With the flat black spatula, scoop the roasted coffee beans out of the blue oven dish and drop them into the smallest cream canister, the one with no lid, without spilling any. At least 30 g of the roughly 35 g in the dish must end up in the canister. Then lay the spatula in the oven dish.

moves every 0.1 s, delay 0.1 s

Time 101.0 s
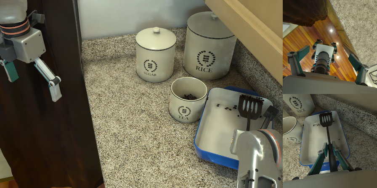C543 R575668385524571566594500467018e528638265 L429633401500600500587500450144e351579431

R466478494501507500500
R453479502500512501500
R442482511500515501500
R437484516499517500500
R436485519499519500500
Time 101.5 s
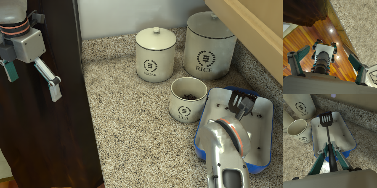C543 R555659385535571562587500451018e527636263 L429633401500600500587500450144e351579431

R436484520499519500500e515504558
R439484520500517501500
R441486520500514501500
R445492519499509501500
R448496518
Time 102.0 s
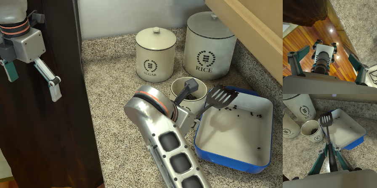C543 R532653392547571552574500433018e532637282 L429633401500600500587500450144e351578431

R450498518
R452498517
R454499518
R459498518499500501500
R474489516494500506500
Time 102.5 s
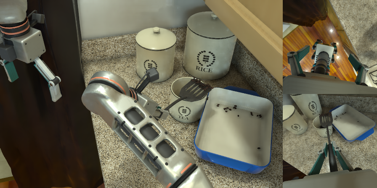C543 R511653399548572550573500431018e532633304 L429633401500600500587500450144e351578431

R490478513488500511500
R504469512484500516500
R510466512483499517500
R512466514483500517500
R514467516483500516500
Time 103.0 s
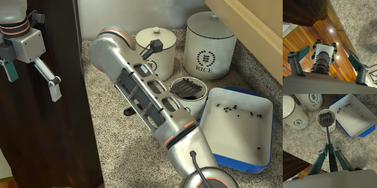C543 R509643405533588535573500431018e529621316 L429633401500600500587500450144e351578431

R516468518483500516500
R517469519484500516500e475458532 Le499500500
R516473517487500514500e475459528
R514479514490500510500e476464524
R509486508495500505500e485479514
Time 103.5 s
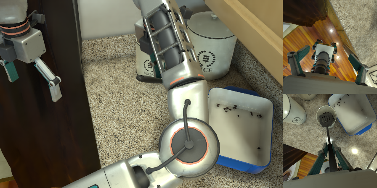C543 R515630413510599512573500432018e520605329 L429634401500600500587500450144e351578431

Re493491507
hold
hold
hold
R499500500
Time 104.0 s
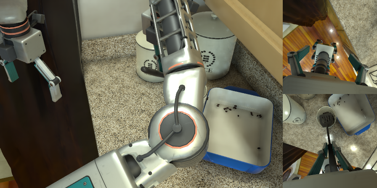C543 R517628414507599509573500432018e517599333 L429633401500600500587500450144e351579431

R496502495502500498500
R491505491505500495500
R485511484510500490500
R479516479514500486500
R482518474517497485500
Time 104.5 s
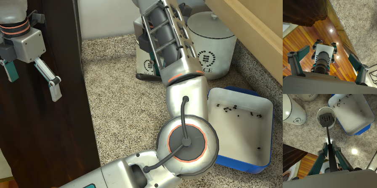C543 R514630411515598516573500431018e520602328 L429633401500600500587500450144e351579431

R490518471516492487500
R509514469513485491500
R528510469508478495500
R543504472504472498500
R551501476501470499500
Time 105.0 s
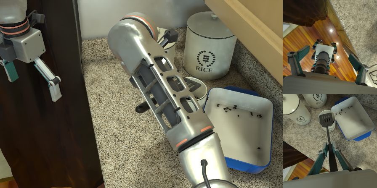C543 R515636399524589539584501446018e530616308 L429633401500600500587500450144e351579431

R552499482500471499500
R549499488499473499500
R540499493499478499500
R529499497499484499500
R517499499499491499500
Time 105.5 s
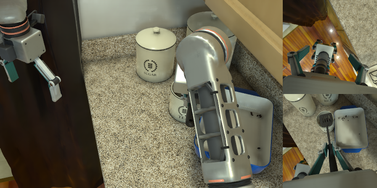C543 R535636392507589545599501483018e533627295 L429633401500600500587500450144e350579431

hold
R503500500
hold
R500500500501499500500
hold
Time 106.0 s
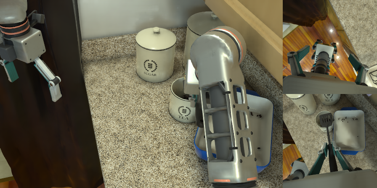C543 R538636392505589545599500489018e533628295 L429633401500600500587500450144e351579430

hold
hold
R504501499501502500500
R510504498502503500500
R521511497505506499500
R530519496507509499500
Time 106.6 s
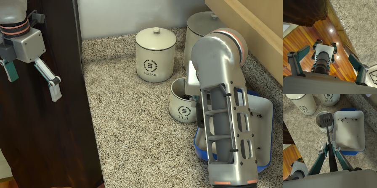C543 R539636392506589546599500488018e533628294 L429633401500600500587500450144e351579430

R538526498508511498500
R541531501507512498500
R539536505505511498500
R535542507503510499500
R527549508503507499500
